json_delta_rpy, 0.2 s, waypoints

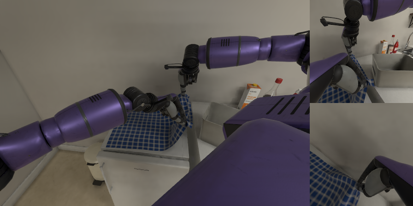R 676 -756 223, -6 -6 -100, 72 -70 -1, 0, tips 27 71 216, 29 95 217, 11 79 110, -17 75 98, -39 74 89. L 480 -545 204, -44 -41 -80, -59 80 -8, 0, tips 26 -69 216, 29 -95 218, 12 -79 110, -18 -75 98, -39 -73 89. Head -38 34. Camera 112 -55 729, 65 -51 -57, -61 -79 1

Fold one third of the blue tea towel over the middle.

{"right": {"position": {"x": 13.8, "y": 13.5, "z": -16.6}, "rotation": {"roll": -0.3, "pitch": -0.4, "yaw": 1.0}, "thumb": {"thumb_x": 3.0, "thumb_y": 26.0, "thumb_z": -10.0}, "index": {"index_x": 4.0, "index_y": -23.4, "index_z": -9.6}, "middle": {"middle_x": -0.1, "middle_y": -0.7, "middle_z": 0.0}, "ring": {"ring_x": -0.2, "ring_y": 0.4, "ring_z": -0.5}, "little": {"little_x": 1.4, "little_y": -0.9, "little_z": 0.6}}, "left": {"position": {"x": 10.7, "y": 11.2, "z": -11.1}, "rotation": {"roll": 2.9, "pitch": -2.7, "yaw": -1.6}, "thumb": {"thumb_x": 2.8, "thumb_y": -27.2, "thumb_z": -10.3}, "index": {"index_x": 4.4, "index_y": 24.6, "index_z": -10.1}, "middle": {"middle_x": -0.1, "middle_y": -0.1, "middle_z": 0.8}, "ring": {"ring_x": -0.2, "ring_y": -0.4, "ring_z": -0.6}, "little": {"little_x": 1.1, "little_y": 0.2, "little_z": 0.3}}, "head": {"pan": 0.0, "tilt": -0.2}}
